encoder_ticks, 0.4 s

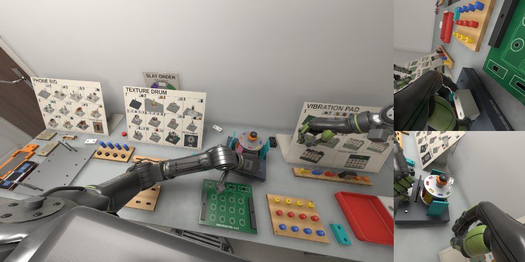R joints 77 67 -75 88 110 -65 -36, 501 -321 194, -7 6 -100, 61 80 0, 9, tips 16 35 125, 23 59 126, 6 58 125, -10 40 66, -21 39 60. L joints 36 10 -64 108 25 -64 -33, 413 -122 74, 58 -5 -81, 9 100 0, 33, tips 14 -14 124, 15 -79 126, 6 -45 63, -10 -43 55, -22 -42 51. Torso joints 442. Base. Camera 99 17 609, 64 17 -75, 25 -97 0
2925,2809,1198,3047,3299,1311,1639,9,16,35,125,23,59,126,6,58,125,-10,40,66,-21,39,60,2456,2163,1321,3273,2334,1324,1674,33,14,-14,124,15,-79,126,6,-45,63,-10,-43,55,-22,-42,51,442,0,0,2048

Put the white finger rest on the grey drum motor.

2925,2809,1198,3047,3299,1312,1639,9,15,35,125,23,58,126,6,58,125,-10,40,66,-21,39,60,2453,2164,1320,3268,2333,1330,1672,18,15,-31,122,16,-62,123,6,-44,63,-10,-44,55,-22,-42,51,442,0,0,2048
